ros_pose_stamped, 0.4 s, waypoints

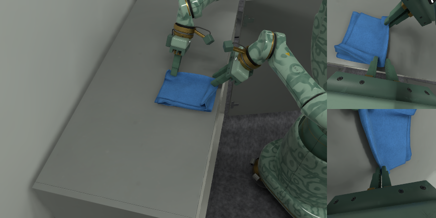R 523 -341 881, 41 20 -89, 62 65 44, 5. L 429 -242 875, 46 -48 -75, -72 -70 1, 22. Camera 914 337 1613, -29 -58 -76, -86 50 -6
right_pose: {position: {x: 0.5230, y: -0.3411, z: 0.8807}, orientation: {x: 0.376, y: 0.896, z: 0.179, w: 0.155}}
right_gripper: {position: 0.0048}
left_pose: {position: {x: 0.4294, y: -0.2416, z: 0.8754}, orientation: {x: 0.862, y: -0.363, z: 0.324, w: 0.141}}
left_gripper: {position: 0.0218}

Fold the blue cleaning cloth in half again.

right_pose: {position: {x: 0.5228, y: -0.3412, z: 0.8804}, orientation: {x: 0.376, y: 0.894, z: 0.185, w: 0.156}}
right_gripper: {position: 0.0045}
left_pose: {position: {x: 0.4279, y: -0.2430, z: 0.8761}, orientation: {x: 0.860, y: -0.362, z: 0.330, w: 0.143}}
left_gripper: {position: 0.0217}
